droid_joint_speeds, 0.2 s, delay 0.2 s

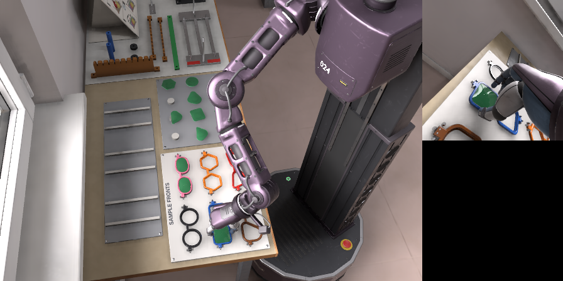R joints 64 -1 -119 74 34 -78 127, 471 56 22, 1 0 -100, 91 -42 1, 30, tips 12 10 104, 12 68 105, 5 37 62, -8 34 55, -18 33 50. Torso joints 784. Base. Camera 761 428 1119, -32 -48 -82, -83 55 1

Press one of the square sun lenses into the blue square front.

[0.00, 0.00, 0.00, 0.00, 0.00, 0.00, 0.00, 0.65, 0.000, 0.013, 0.000, 0.000, -0.010, 0.000, 0.000, 0.000, 0.000, 0.000, 0.000, 0.000, 0.000, 0.000, 0.000, 0.000, 0.000, 0.000, 0.00]
